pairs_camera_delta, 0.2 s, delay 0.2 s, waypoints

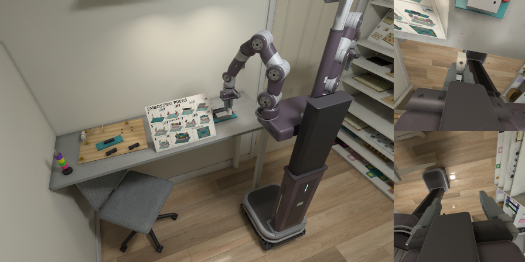R 954 -406 1583, 5 76 65, 94 -25 23, 94. L 195 -145 1494, 5 76 65, 94 -25 22, 17. Base. Camera 1094, -5 -76 -65

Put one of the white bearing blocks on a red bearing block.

R: position x=-1 y=+0 z=-1 rotation rx=+0.1 ry=+0.1 rz=-0.1 | L: position x=+0 y=+1 z=+0 rotation rx=+0.0 ry=+0.1 rz=-0.1 grip=-17 | base forward=-3 left=-30 turn_left=+0.0
